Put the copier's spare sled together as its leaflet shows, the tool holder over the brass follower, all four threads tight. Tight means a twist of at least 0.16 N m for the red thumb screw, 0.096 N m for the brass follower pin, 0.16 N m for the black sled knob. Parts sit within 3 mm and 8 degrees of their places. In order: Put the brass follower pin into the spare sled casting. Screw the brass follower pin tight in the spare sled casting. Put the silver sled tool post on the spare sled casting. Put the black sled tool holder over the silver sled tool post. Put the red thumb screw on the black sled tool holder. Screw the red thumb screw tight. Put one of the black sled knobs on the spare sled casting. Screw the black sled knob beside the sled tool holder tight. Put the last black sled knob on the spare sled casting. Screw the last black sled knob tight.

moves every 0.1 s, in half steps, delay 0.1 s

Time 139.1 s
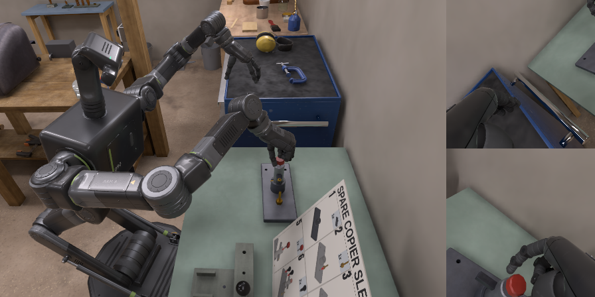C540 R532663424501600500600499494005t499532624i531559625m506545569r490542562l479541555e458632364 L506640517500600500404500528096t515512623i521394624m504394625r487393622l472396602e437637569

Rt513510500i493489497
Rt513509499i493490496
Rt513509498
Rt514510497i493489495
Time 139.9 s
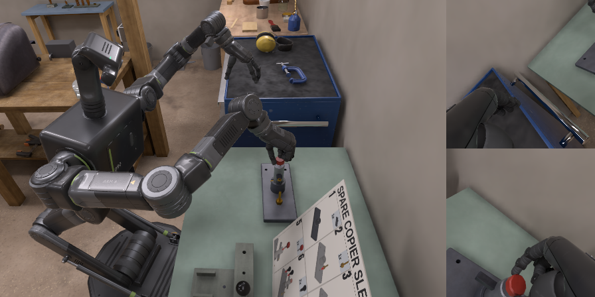C540 R533663424501600500600499494013t509527625i521565626m506545569r490542562l479541555e458632364 L506641517500600500404500528096t515512623i521394624m504394625r487393622l472396602e437637569

Rt510517494
Rt504499499i498502500
Rt502496499i499505500
Rt500496500
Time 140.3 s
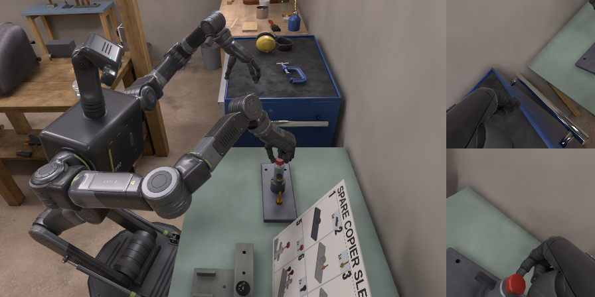C540 R532663424501600500600499494016t517525624i515567625m506545569r490542562l479541555e458632364 L506640517500600500404500528096t515512623i521394624m504394625r487393622l472396602e437637569

Rt494498500i504503500
Rt487501500i512499500
Rt482506500i516494500
Rt485508500i514492500
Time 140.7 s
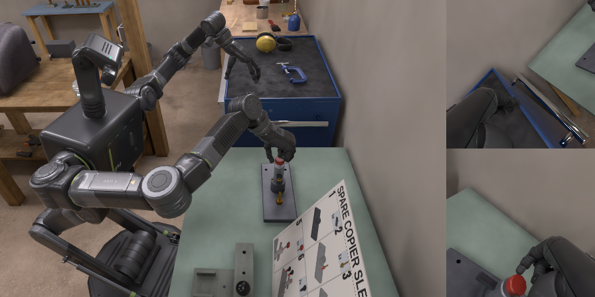C540 R532663424501600500600499494019t508523624i523569625m506545569r490542562l479541555e458632365 L506640517500600500404500528096t515512623i521394624m504394625r487393622l472396602e437637569

Rt494510500i505491499
Rt505513499i496488497
Rt512515498i492485496
Rt513510499i493489497
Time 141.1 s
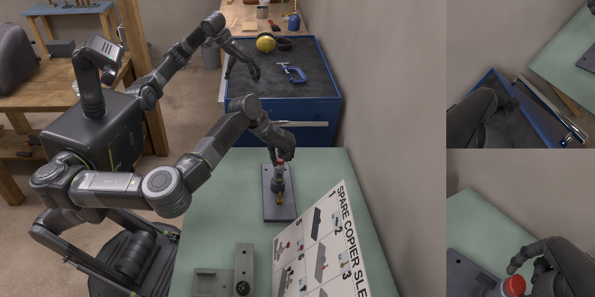C540 R532663424501600500600499494004t500533624i530559625m506545569r490542562l479541555e458632364 L506640517500600500404500528096t515512623i521394624m504394625r487393622l472396602e437637569

Rt513509499
Rt513509499i493490496
Rt514510497i493490495
Rt514511497i492489495
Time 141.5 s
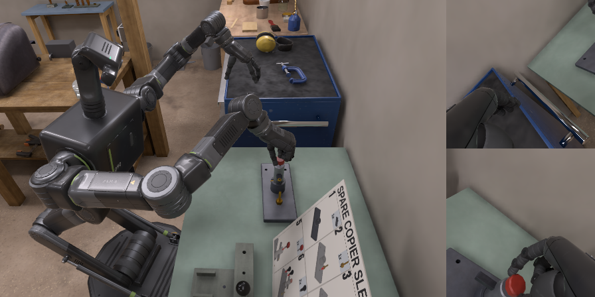C540 R533662424501600500600499494007t503531624i528561626m506545569r490542562l479541555e458632364 L506640517500600500404500528096t515512623i521394624m504394625r487393622l472396602e437637569

Rt514513496i492489495
Rt514514495i493487495
Rt513516495i495486495
Rt511517495
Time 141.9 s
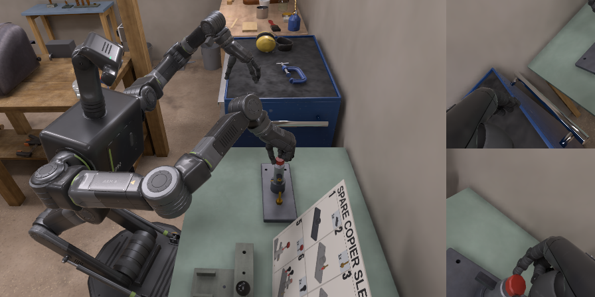C540 R533663424501600500600499494013t511527624i518565625m506545569r490542562l479541555e458632364 L506640517500600500404500528096t515512623i521394624m504394625r487393622l472396602e437637569

Rt505500499i498501500
Rt503498499i499504500
Rt502496499i499505500
Rt498497500i502504500
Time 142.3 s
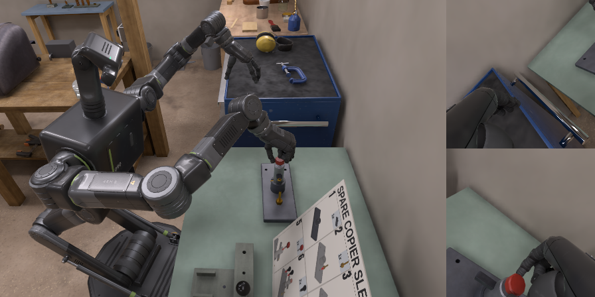C540 R532663424501600500600499494017t517524624i515568625m506545569r490542562l479541555e458632364 L506640517500600500404500528096t515512623i521394624m504394625r487393622l472396602e437637569

Rt490499500i509501500
Rt483504500i515496500
Rt483508500i516492500
Rt491510500i509491500
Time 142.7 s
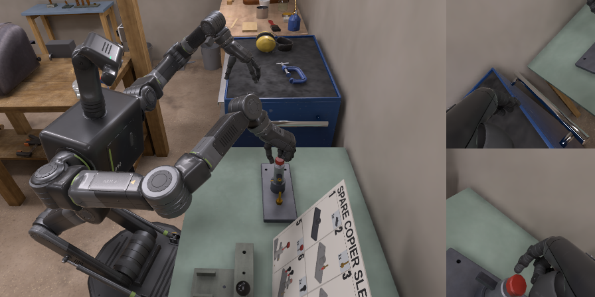C540 R532663424501600500600499494018t504524624i527568625m506545569r490542562l479541555e458632365 L506640517500600500404500528096t515512623i521394624m504394625r487393622l472396602e437637569

Rt501512500i499489499
Rt509515499i492486496
Rt511514498i491485495
Rt513509499i494489496
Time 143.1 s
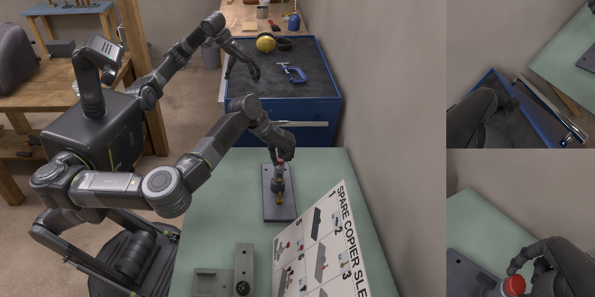C540 R532663424501600500600499494004t500534624i530559625m506545569r490542562l479541555e458632364 L506640517500600500404500528096t515512623i521394624m504394625r487393622l472396602e437637569

Rt514509499i494490496
Rt514509498i493490496
Rt514510497i492490495
Rt514512496i492489495
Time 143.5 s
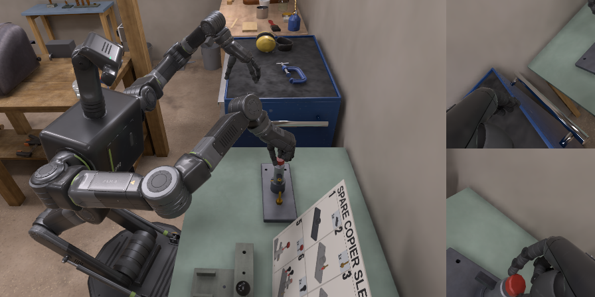C540 R532663424501600500600499494008t504531625i527562626m506545569r490542562l479541555e458632364 L506640517500600500404500528096t515512623i521394624m504394625r487393622l472396602e437637569

Rt514513496i493488495
Rt513515495i494487495
hold
Rt509517495i498485496
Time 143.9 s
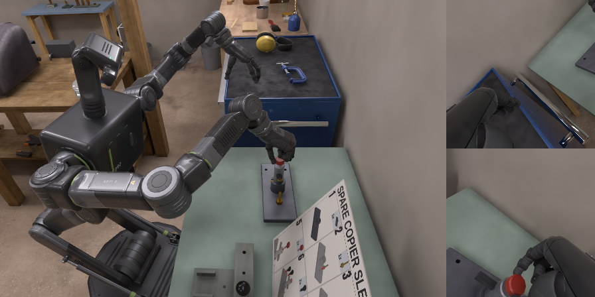C540 R533663424501600500600499494013t513527625i518565625m506545569r490542562l479541555e458632364 L506640517500600500404500528096t515512623i521394624m504394625r487393622l472396602e437637569

Rt503499499i497503500
Rt502496499i498505500
R497498501t500496500i500505500
Rt493498500i506502500
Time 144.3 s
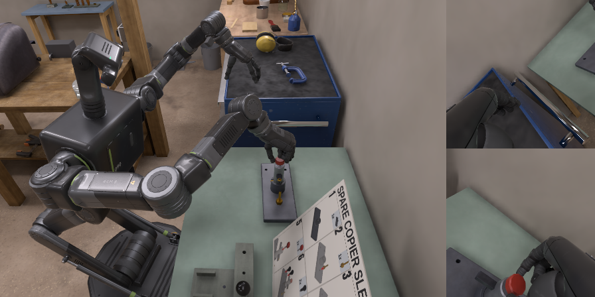C540 R532663424501600500600499494018t517524624i515569625m506545569r490542562l479541555e458632365 L506640517500600500404500528096t515512623i521394624m504394625r487393622l472396602e437637569

Rt486502500i513498500
R497498496t482507500i516493500
Rt487509500i512492500
Rt497510500i503490499
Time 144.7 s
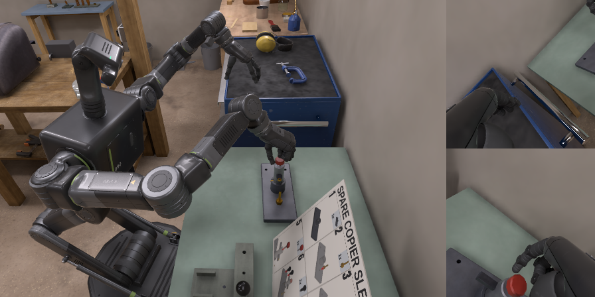C540 R532663424501600500600499494014t500526624i530566626m506545569r490542562l479541555e458632364 L506640517500600500404500528096t515512623i521394624m504394625r487393622l472396602e437637569

Rt507513499i495487497
Rt512515498i492485495
Rt513510499i493489496
Rt513509499
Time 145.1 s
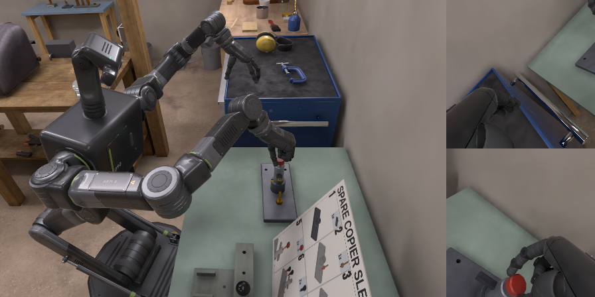C540 R532663424501600500600499494003t500534624i531559625m506545569r490542562l479541555e458632364 L506640517500600500404500528096t515512623i521394624m504394625r487393622l472396602e437637569

Rt514509498i493490496
Rt514510497i492489495
Rt515511496i492489495
Rt514513496i492488495
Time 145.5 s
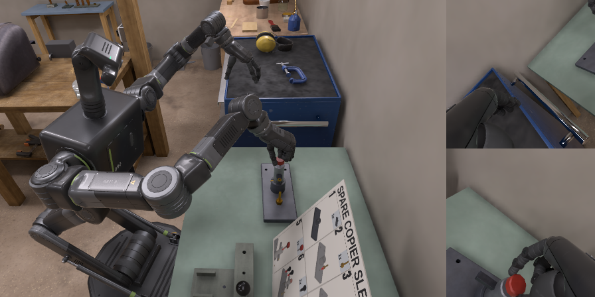C540 R533663424501600500600499494009t504529624i526562625m506545569r490542562l479541555e458632364 L506641517500600500404500528096t515512623i521394624m504394625r487393622l472396602e437637569

Rt513515495i493487495
Rt512516495i495486495
hold
Rt504500499i498502500
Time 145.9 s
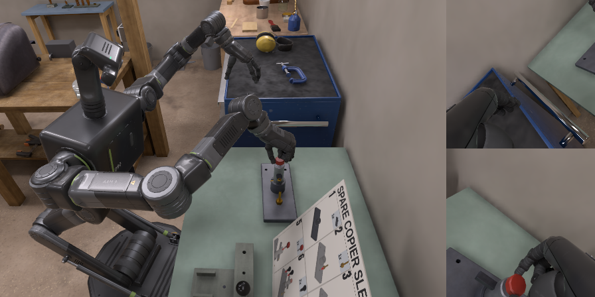C540 R533663424501600500600499494014t515526624i516565625m506545569r490542562l479541555e458632364 L506640517500600500404500528096t515512623i521394624m504394625r487393622l472396602e437637569

Rt502497499i499505500
Rt501496499i499505500
Rt496497500i503503500
Rt488500500i510500500
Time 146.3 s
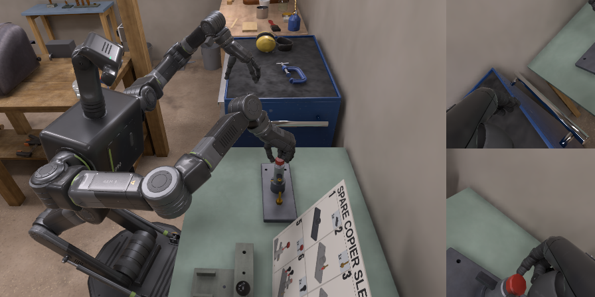C540 R532663424501600500600499494019t517523623i515570625m506545569r490542562l479541555e458632364 L506640518500600500404500528096t515512623i521394624m504394625r487393622l472396602e437637569

Rt483505500i516495500
Rt484508500i515492500
Rt493510500i507491499
Rt503512500i498488498
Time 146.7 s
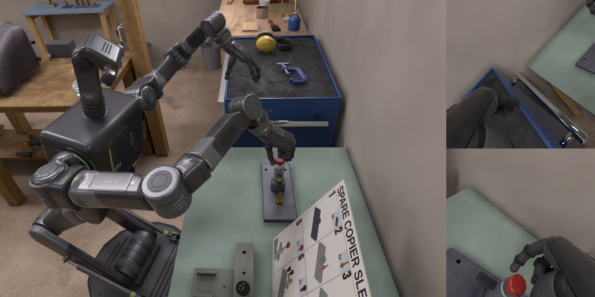C540 R532663424501600500600499494012t499528624i532565626m506545569r490542562l479541555e458632364 L506640517500600500404500528096t515512623i521394624m504394625r487393622l472396602e437637569

Rt511515499i492485496
Rt513510500i492488497
Rt513509499
Rt513509498i493490496
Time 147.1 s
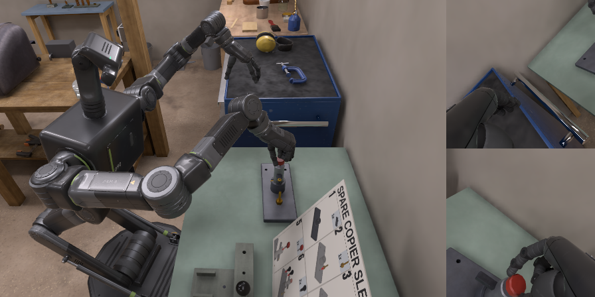C540 R532663424501600500600499494005t501533625i530559625m506545569r490542562l479541555e458632364 L506640517500600500404500528096t515512623i521394624m504394625r487393622l472396602e437637569

Rt513510497i493489495
Rt513511497i492489495
Rt514513496i493489495
Rt514514495i493488495
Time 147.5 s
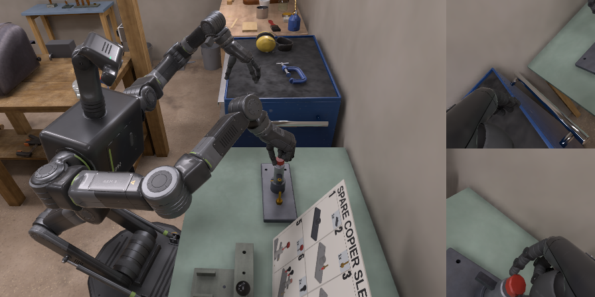C540 R533663424501600500600499494010t506529624i524563626m506545569r490542562l479541555e458632364 L506641517500600500404500528096t515512623i521394624m504394625r487393622l472396602e437637569

Rt513515495i494486495
Rt511516495
Rt505500500i497501500
Rt503498499i499503500
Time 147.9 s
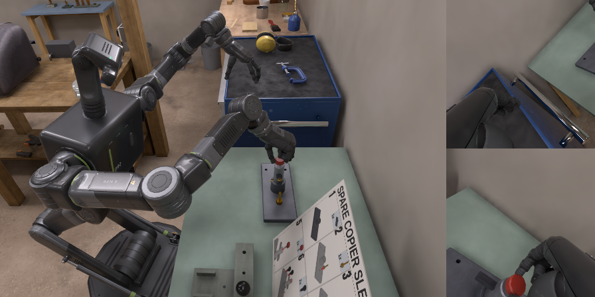C540 R533663424501600500600499494014t516526624i515565625m506545569r490542562l479541555e458632364 L506640517500600500404500528096t515512623i521394624m504394625r487393622l472396602e437637569

Rt501496499i499505500
Rt499497500i501504500
Rt491499500i507501500
Rt484503500i514497500
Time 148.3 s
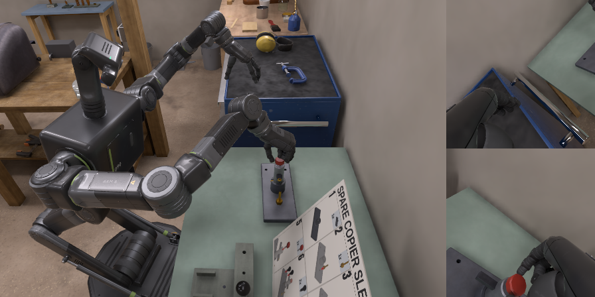C540 R532663424501600500600499494021t516522624i516571625m506545569r490542562l479541555e458632364 L506640517500600500404500528096t515512623i521394624m504394625r487393622l472396602e437637569

Rt482508500i516492500
Rt489509500i511491500
Rt499511500i501490499
Rt509514499i494487497
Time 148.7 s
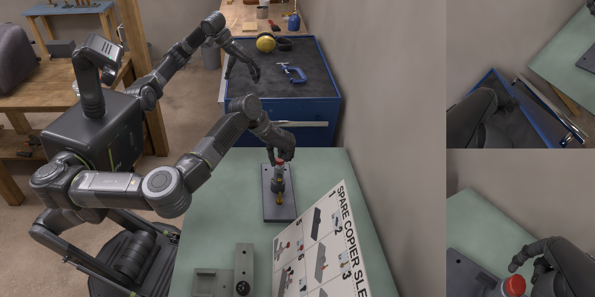C540 R532663424501600500600499494009t498530624i533563626m506545569r490542562l479541555e458632364 L506640517500600500404500528096t515512623i521394624m504394625r487393622l472396602e437637569

Rt512515498i492485495
Rt513509499i494489496
Ri493490496
Rt513509498i492490495
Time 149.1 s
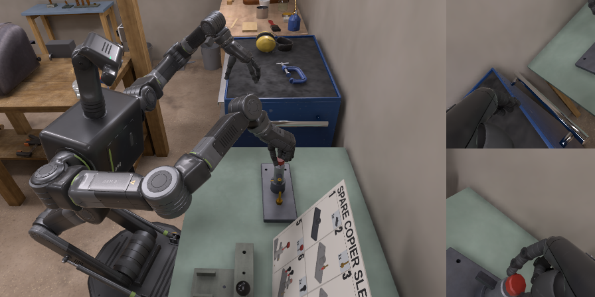C540 R532663424501600500600499494004t502533624i530559625m506545569r490542562l479541555e458632364 L506640517500600500404500528096t515512623i521394624m504394625r487393622l472396602e437637569

Rt514510497i492489495
Rt514511496i492489495
Rt514513495i492488495
Rt513515495i493487495
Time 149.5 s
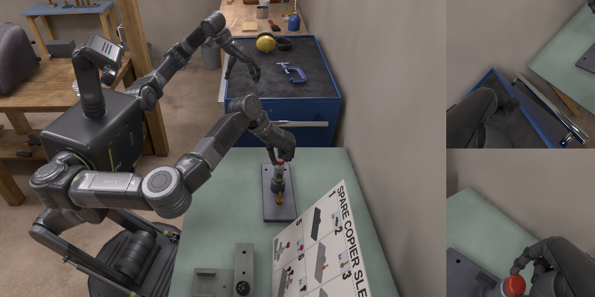C540 R533663424501600500600499494011t507528624i523564625m506545569r490542562l479541555e458632364 L506641517500600500404500528096t515512623i521394624m504394625r487393622l472396602e437637569

Rt512516495
hold
Rt504499499i498502500
Rt502496499i498505500
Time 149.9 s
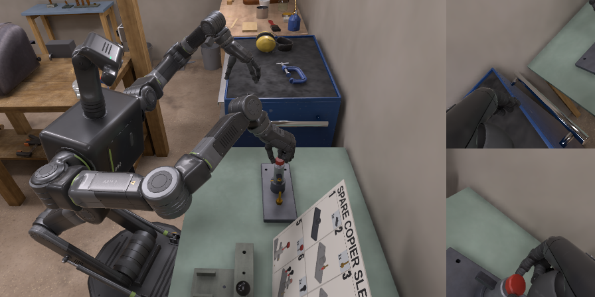C540 R532663424501600500600499494014t516526624i516565625m506545569r490542562l479541555e458632364 L506640517500600500404500528096t515512623i521394624m504394625r487393622l472396602e437637569

Rt501496500i499505500
Rt495498500i505503500
Rt487501500i512499500
Rt482506500i516494500
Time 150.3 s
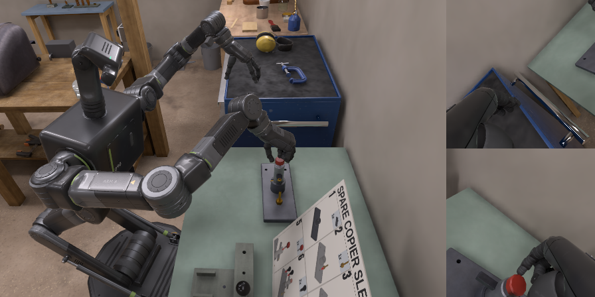C540 R532663424501600500600499494020t514522624i518570625m506545569r490542562l479541555e458632364 L506640518500600500404500528096t515512623i521394624m504394625r487393622l472396602e437637569

Rt485508500i514492500
Rt495510500i505491499
Rt505513499i496488497
Rt511515499i491485496
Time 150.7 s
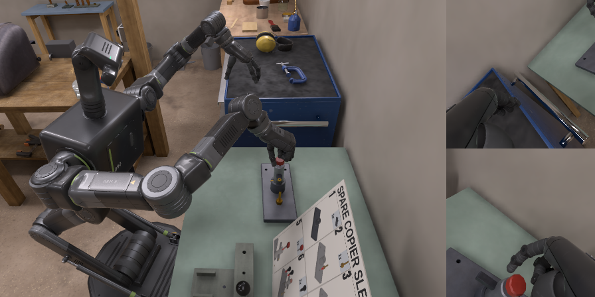C540 R532663424501600500600499494007t499531624i532561625m506545569r490542562l479541555e458632364 L506640517500600500404500528096t515512623i521394624m504394625r487393622l472396602e437637569

Rt513510499i493489497
hold
Rt513510498i493490496
Rt513510497i492489495
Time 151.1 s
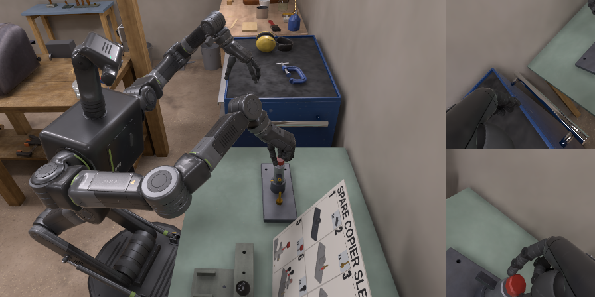C540 R532663424501600500600499494006t502532624i529560625m506545569r490542562l479541555e458632364 L506640517500600500404500528096t515512623i521394624m504394625r487393622l472396602e437637569

Rt514511496i492489495
Rt514513496i493488495
Rt513515495i493487495
Rt512516495
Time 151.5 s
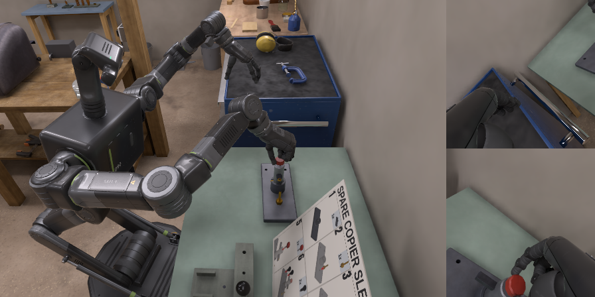C540 R533663424501600500600499494012t509527624i522564625m506545569r490542562l479541555e458632364 L506641517500600500404500528096t515512623i521394624m504394625r487393622l472396602e437637569

hold
Rt504500499i498501500
Rt502498499i498504500
R497498501t501496499i498506500
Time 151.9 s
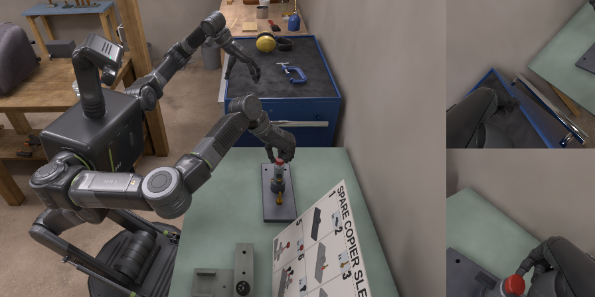C540 R532663424501600500600499494015t516525624i516566625m506545569r490542562l479541555e458632364 L506640517500600500404500528096t515512623i521394624m504394625r487393622l472396602e437637569

Rt497497500i502504500
Rt490499500i509501500
Rt483504500i515495500
Rt483508500i516492500
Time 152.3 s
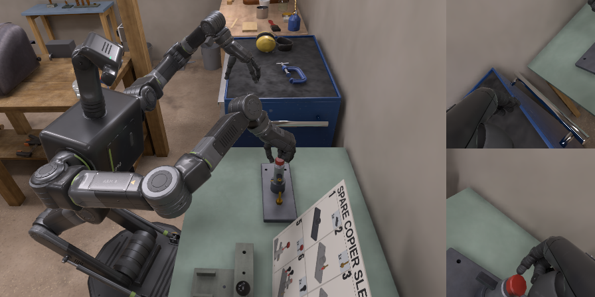C540 R532663424501600500600499494020t511522624i521570625m506545569r490542562l479541555e458632365 L506640517500600500404500528096t515512623i521394624m504394625r487393622l472396602e437637569

Rt491510500i509491499
Rt502512500i500489498
Rt510515499i493486497
Rt512514498i492486496
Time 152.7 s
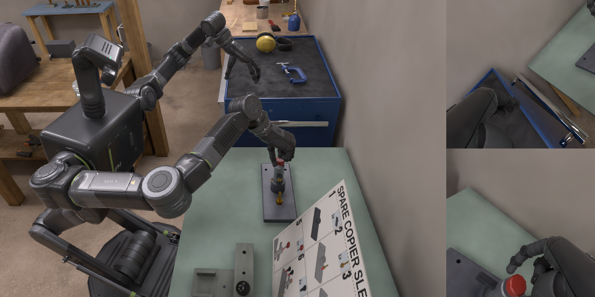C540 R532663424501600500600499494004t500533624i531559624m506545569r490542562l479541555e458632364 L506640517500600500404500528096t515512623i521394624m504394625r487393622l472396602e437637569

Rt513509499i493490497
Ri493490496
Rt513509498i492490496
Rt514511497i492490495
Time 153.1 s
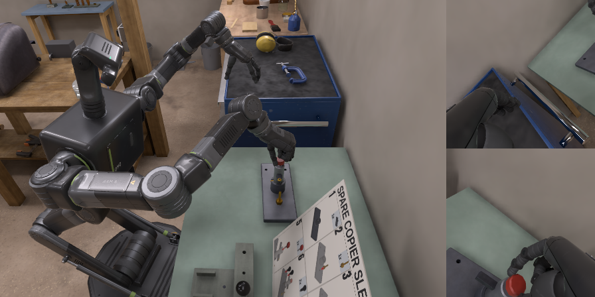C540 R533663424501600500600499494006t502531624i529560625m506545569r490542562l479541555e458632364 L506640517500600500404500528096t515512623i521394624m504394625r487393622l472396602e437637569

Rt514512496i492489495
R496498498t514514495i493488495
Rt513515495i494487495
Rt512517495
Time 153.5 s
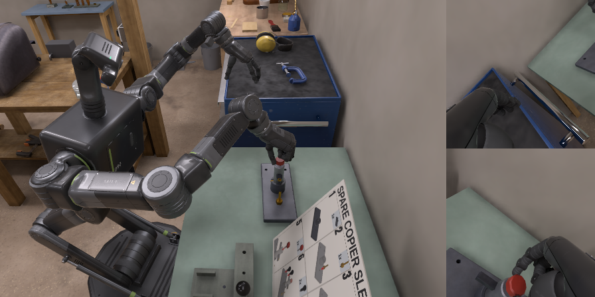C540 R533663424501600500600499494013t510527624i520565625m506545569r490542562l479541555e458632364 L506641517500600500404500528096t515512623i521394624m504394625r487393622l472396602e437637569

hold
Rt503499499i498502500
Rt501496499i499505500
Rt499496499i500505500
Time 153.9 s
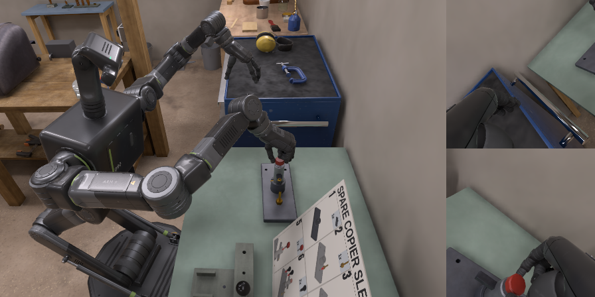C540 R532663424501600500600499494016t517525624i515567625m506545569r490542562l479541555e458632364 L506640517500600500404500528096t515512623i521394624m504394625r487393622l472396602e437637569

Rt493498500i506503500
Rt485502500i513498500
Rt482507500i516493500
Rt487509500i512491500
